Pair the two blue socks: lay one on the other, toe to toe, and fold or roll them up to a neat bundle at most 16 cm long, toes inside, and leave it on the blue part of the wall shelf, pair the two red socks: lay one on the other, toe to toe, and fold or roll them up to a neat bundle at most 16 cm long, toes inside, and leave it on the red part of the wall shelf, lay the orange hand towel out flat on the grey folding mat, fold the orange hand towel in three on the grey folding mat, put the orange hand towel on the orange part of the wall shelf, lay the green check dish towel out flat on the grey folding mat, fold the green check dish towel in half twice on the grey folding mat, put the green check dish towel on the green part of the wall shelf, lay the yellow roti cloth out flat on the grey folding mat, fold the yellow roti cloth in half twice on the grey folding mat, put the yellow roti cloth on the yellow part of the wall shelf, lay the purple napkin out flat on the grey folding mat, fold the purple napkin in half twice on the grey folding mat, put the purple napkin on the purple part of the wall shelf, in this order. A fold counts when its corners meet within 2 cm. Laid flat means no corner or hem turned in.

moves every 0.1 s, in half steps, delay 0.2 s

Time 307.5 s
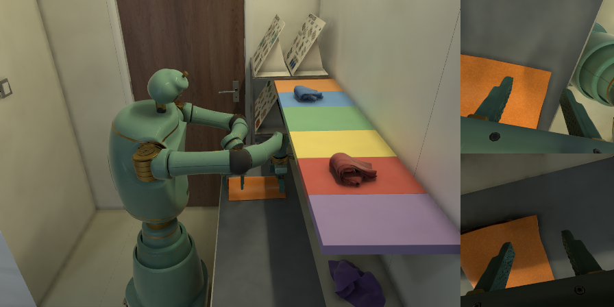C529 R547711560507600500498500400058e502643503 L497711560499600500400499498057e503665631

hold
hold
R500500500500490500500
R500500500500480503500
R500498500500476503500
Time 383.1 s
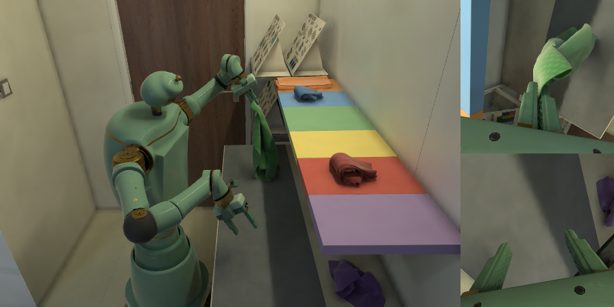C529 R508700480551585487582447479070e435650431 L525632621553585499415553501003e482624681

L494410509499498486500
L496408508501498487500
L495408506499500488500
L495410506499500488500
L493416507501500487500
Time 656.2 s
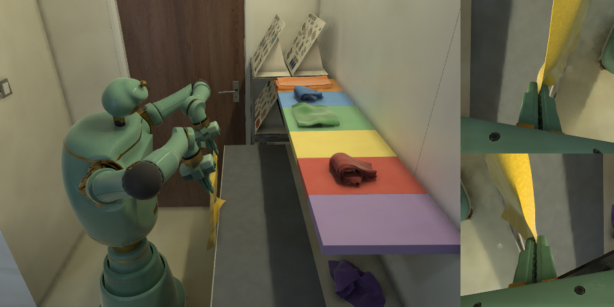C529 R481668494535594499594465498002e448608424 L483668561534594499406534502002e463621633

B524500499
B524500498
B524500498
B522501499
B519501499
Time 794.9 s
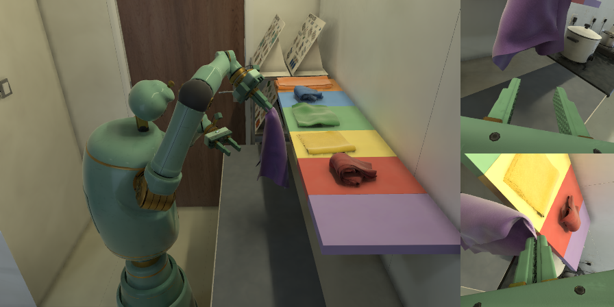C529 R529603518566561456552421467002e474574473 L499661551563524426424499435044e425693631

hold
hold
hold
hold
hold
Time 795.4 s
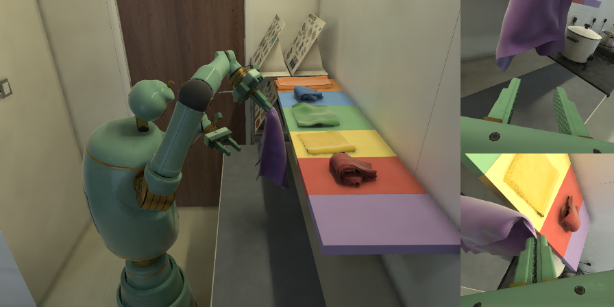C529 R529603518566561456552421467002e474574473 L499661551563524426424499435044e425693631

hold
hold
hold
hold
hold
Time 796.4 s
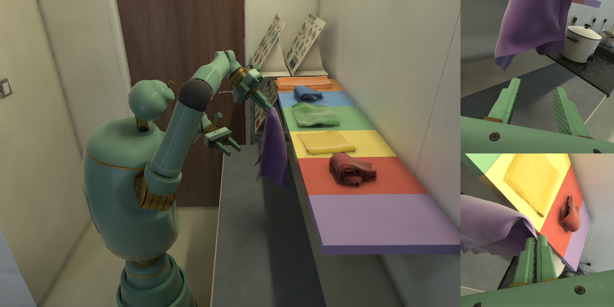C529 R529603518566561456552421467002e474574473 L499661551563524426424499435044e425693631

R500500500500500500500
hold
hold
hold
R497498500
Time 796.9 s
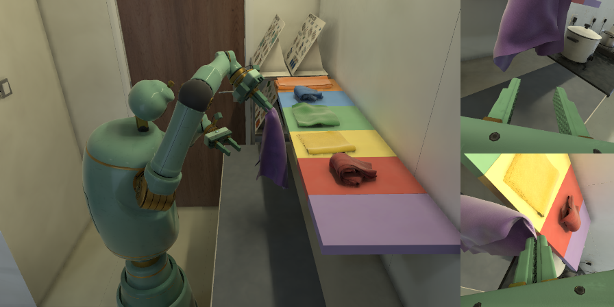C529 R529604518566561456551421466002e474574473 L499661551563524426424499435044e425693631

hold
hold
hold
hold
hold
hold
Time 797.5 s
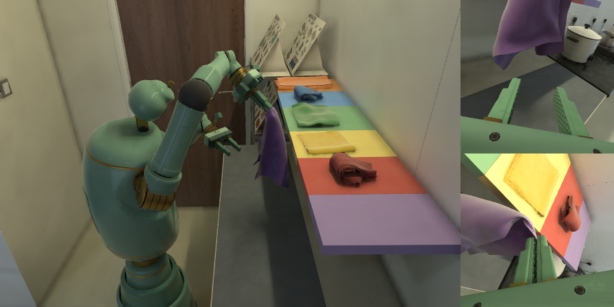C529 R529603518566561456551421466002e474574473 L499661551563524426424499435044e425693631

hold
hold
hold
hold
hold
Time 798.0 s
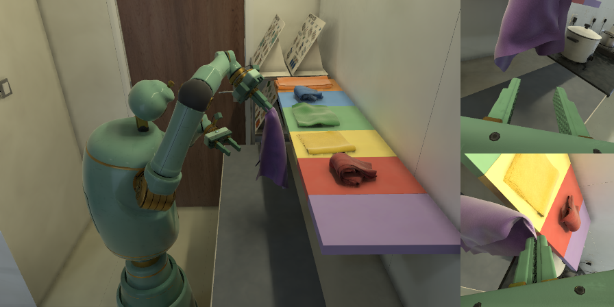C529 R529603518566561456551421466002e474574473 L499661551563524426424499435044e425693631

hold
hold
hold
hold
hold
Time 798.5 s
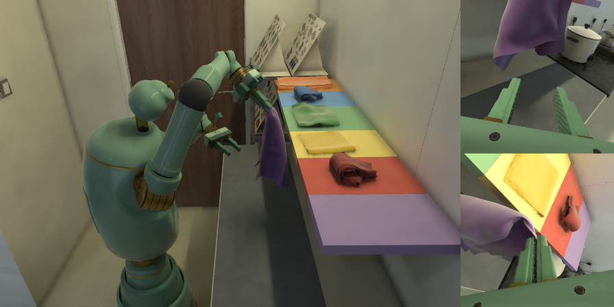C529 R529603518566561456551421466002e474574473 L499661551563524426424499435044e425693631

hold
hold
hold
hold
hold
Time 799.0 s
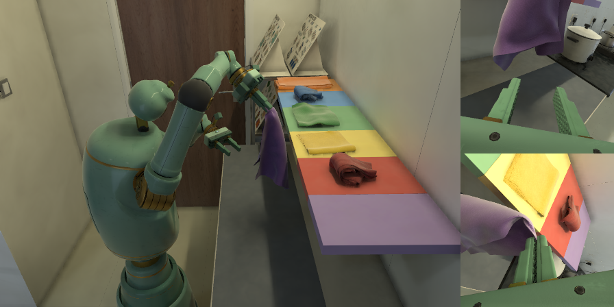C529 R529603518566561456551421466002e474574473 L499661551563524426424499435044e425693631

R499504498506506498500e508502497 L500502500
R498508497513512498500 L498506501
R499508498515514497500e505504497 L498506501
R497508500515514497500 L498506501
R496510501516514496500 L500506503
R494510502516516496500e502500499 L501506504
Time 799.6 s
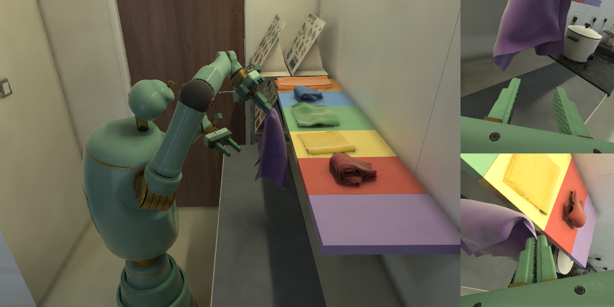C529 R529606518563565457546424454002e475574472 L499662551563524426424499435044e423694631

R494510502518516497500 L501508504503500500500
R498510501519516496500e508504497 L501508504
R497512500519518496500e511506495 L501508502
R497512500519518496500e513506493 L501508502
R496512501521520495500 L501508504
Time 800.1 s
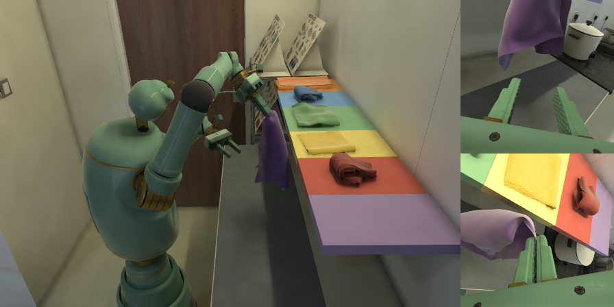C529 R528608519559569458535431436002e476575472 L499664553563525426424500435044e422694631

R496514501521520495500e510504493 L501510504
R496512501521520495500 L501508504
R497514500522520496500e507504490 L502508503501500502500
R496514501522520496500 L500508503
R497514502522520496500e509504489 L500508503
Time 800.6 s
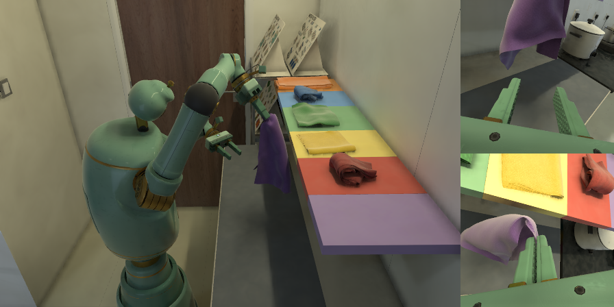C529 R527612519555574462518445419002e479576470 L500667554563525427424500435044e420695631

R497512502523520494500e515506487 L500508503
R497512502523520494500 L500510503
R497512500521520495500e511506487 L501510502
R496512501521520495500e517510486 L502510503
R497514502522518496500 L502508503
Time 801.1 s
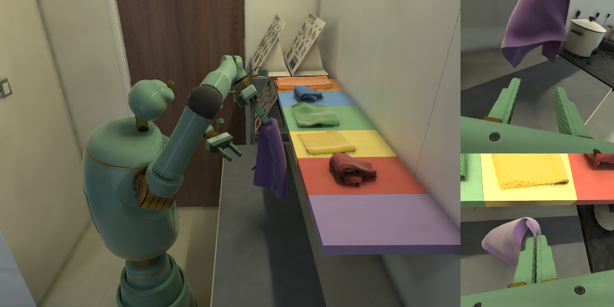C529 R526616520552579468498463407002e481577467 L500669555563526427424499435044e418696631

R497512502522518496500e512508486 L501508504501500502500
R498510501521518495500e515510487 L501508504
R498512501519518496500 L501506504
R497512500519518496500 L500506503
R497508500519518496500 L500506503
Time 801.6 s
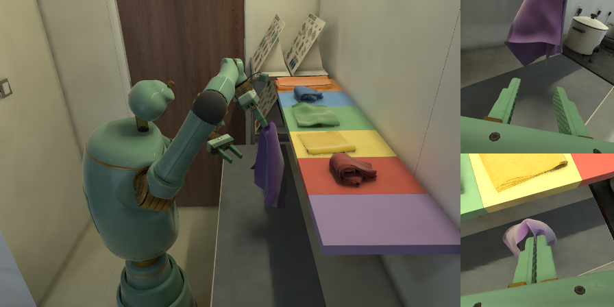C529 R526621521550583476478485404002e484579463 L501672556562527427424499435044e416696631

R497508500519516496500 L501508502
R498510501516516496500 L501508502
R498510501516516496500 L500508500
R496508501516514496500 L500506503
R497506500515514497500e505504489 L500506503501500502500
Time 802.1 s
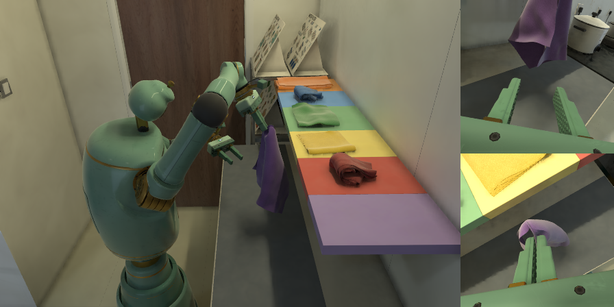C529 R526623521550585481464501407002e484579460 L501674556563527427424499435044e415697631

R498508501513512498500 L501504502
L501502502
R498500501502502499500 L500500500
R497498500
hold
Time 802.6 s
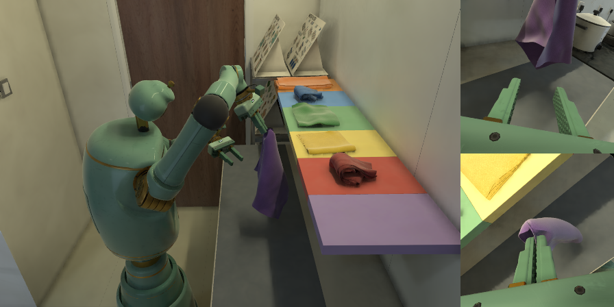C529 R525625521550585486455511411002e485579458 L502676557562528427424499435044e415697631

hold
hold
hold
hold
hold
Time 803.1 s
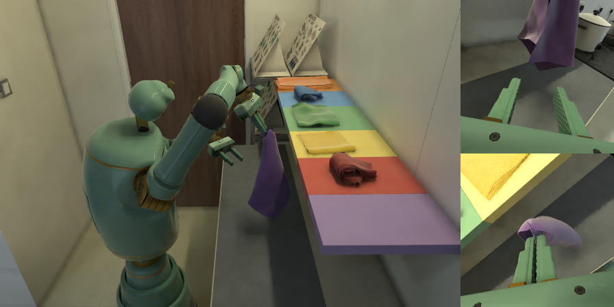C529 R525625521550585485455512412002e484579458 L502676557562528427424499435044e415697631

hold
hold
hold
hold
hold
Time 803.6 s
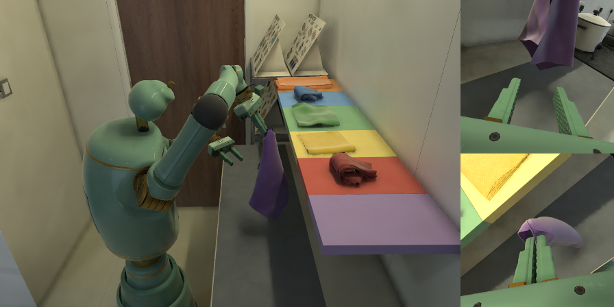C529 R525625521550585485455512412002e484579458 L502676557562528427424499435044e415697631

hold
hold
hold
hold
hold
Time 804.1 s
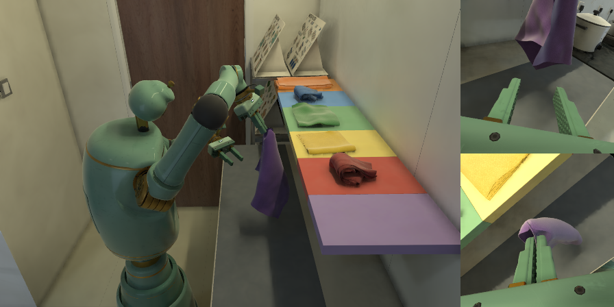C529 R525625521550585485455512412002e484579458 L502676557562528427424499435044e415697631

hold
hold
hold
hold
hold
hold
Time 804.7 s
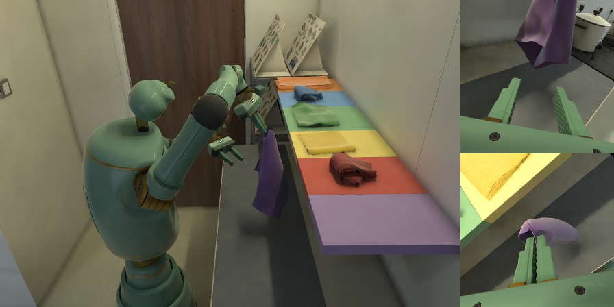C529 R525625521550585485455512412002e484579458 L502676557562528427424499435044e415697631

hold
hold
hold
hold
hold
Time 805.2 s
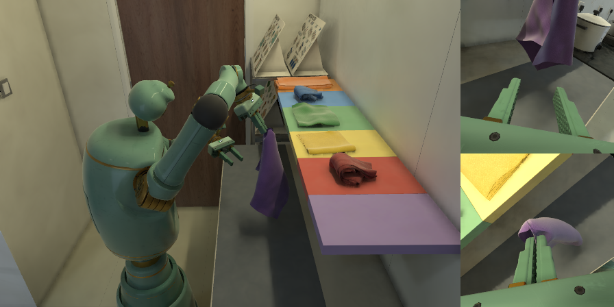C529 R525625521550585485455512412002e484579458 L502676557562528427424499435044e415697631

hold
hold
hold
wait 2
L506502505500508500500
L515504511500518500500
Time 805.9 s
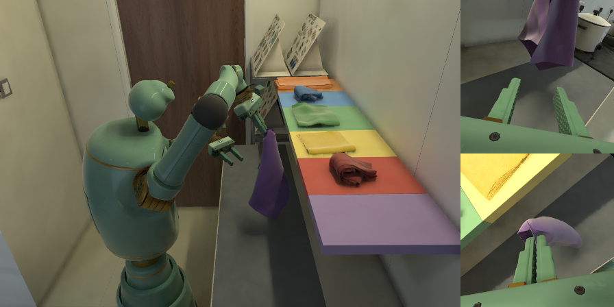C529 R525625521550585485455512412002e484579458 L502676557562528427424499435044e415697631

L522504514500522500500
L525504514500524500500
L525502511500528500500
L527502507502528499500
R500498500500496500500 L531504502500528500500
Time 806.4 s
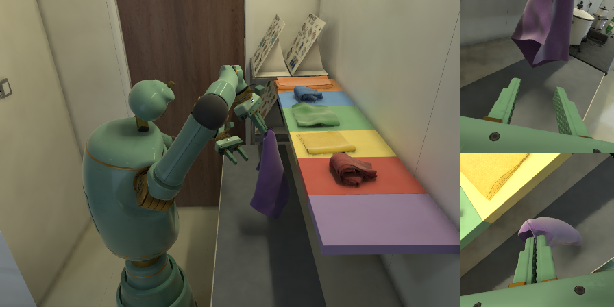C529 R525625521550585485455512412002e484579458 L508677560545527415412499453044e422693632

R498496501498490501500 L530504498500530500500
R493494500496484501500 L531502492500530500500
R490492500494482502500 L531502488500528500500
R488490501494482502500 L528504487500526500500
R488490501494482502500 L529502489502524499500
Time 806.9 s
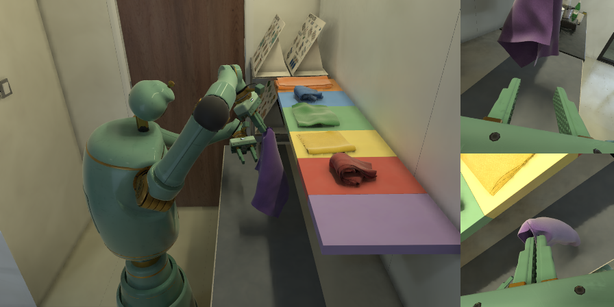C529 R524624521551585488465509407002e485580456 L516678559519527406402499480044e439688626

R489488498494482502500 L528500487502522499500
R490488497496484501500 L524500485501520502500
R493492497497492500500 L513500491
L503498498500502500500
hold
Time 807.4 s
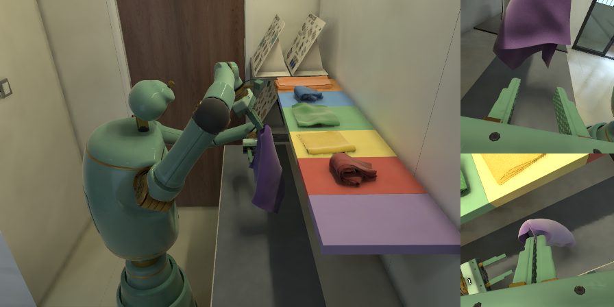C529 R522621521552585492478504403002e485580454 L523678556501527404400499499044e453682619

hold
hold
hold
hold
hold
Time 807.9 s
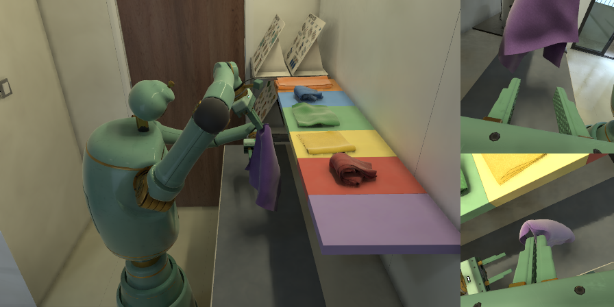C529 R522621521552585492478504403002e485580454 L523678556501527404400499499044e453682619

hold
hold
hold
hold
hold
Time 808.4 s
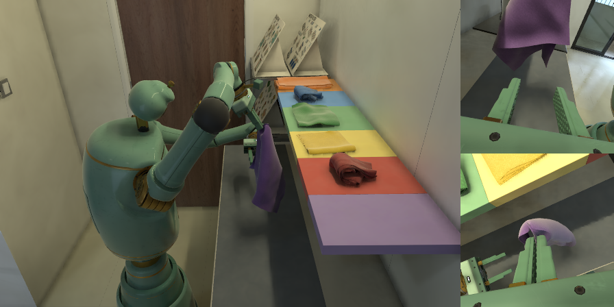C529 R522621521552585492478504403002e485580454 L523678556501527404400499499044e453682619

hold
hold
hold
hold
hold
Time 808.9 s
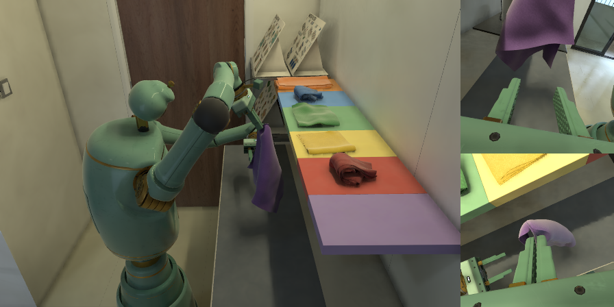C529 R522621521552585492478504403002e485580454 L523678556501527404400499499044e453682619

hold
hold
hold
hold
hold
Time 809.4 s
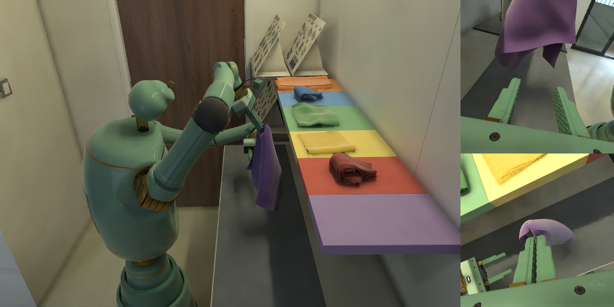C529 R522621521552585492478504403002e485580454 L523678556501527404400499499044e453682619

hold
hold
hold
hold
hold
